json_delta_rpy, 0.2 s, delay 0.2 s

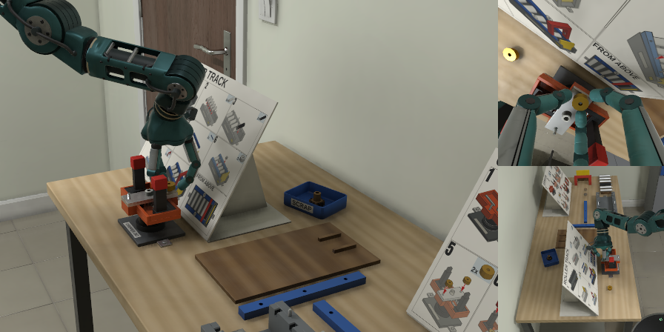R 300 -399 93, 0 0 -100, -34 -94 0, 32, tips 0 -24 152, 21 12 152, -21 12 152. Base. Camera -615 -1254 646, 75 54 -38, 59 -81 1

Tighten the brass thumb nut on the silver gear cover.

{"arm": {"grip": 0.12, "thumb": {"thumb_x": 0.0, "thumb_y": 3.3, "thumb_z": 0.0}, "index": {"index_x": -2.3, "index_y": -1.3, "index_z": 0.1}, "middle": {"middle_x": 2.9, "middle_y": -1.6, "middle_z": 0.1}}}
